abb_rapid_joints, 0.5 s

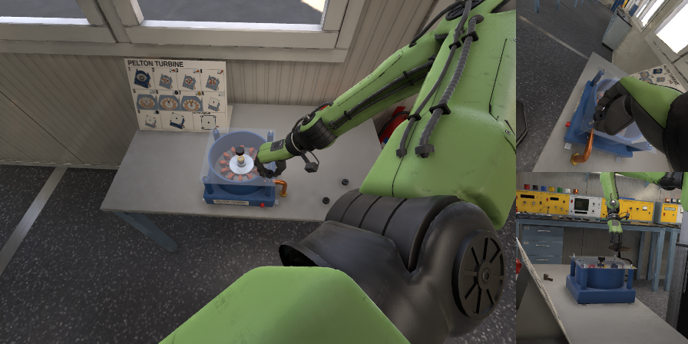R joints -51 110 123 -8 77, 373 -292 205, 0 0 -100, 77 64 0, 16, tips 14 30 125, 24 61 126, 6 61 125, -10 43 56. Torso joints 776. Base. Head -37 57. Camera 105 -43 778, 43 -33 -84, -61 -80 0
MoveAbsJ [-51.5,109.5,122.5,-8.5,77.4], vmax, fine, tool0;
g_MoveTo 16.5;
Set_thumb [14.4,29.9,124.5];
Set_index [24.2,61.5,126.2];
Set_middle [5.7,61.3,124.7];
Set_ring [-9.9,42.7,55.6];
Set_torso [776.2];
Set_base [0.0,0.0,0.0];
Set_head [-37.3,57.3];

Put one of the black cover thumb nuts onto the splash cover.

MoveAbsJ [-51.4,109.4,122.6,-8.5,77.3], vmax, fine, tool0;
g_MoveTo 1.6;
Set_thumb [17.8,53.0,116.5];
Set_index [21.3,46.3,121.0];
Set_middle [5.6,52.9,120.9];
Set_ring [-9.9,42.8,55.5];
Set_torso [758.0];
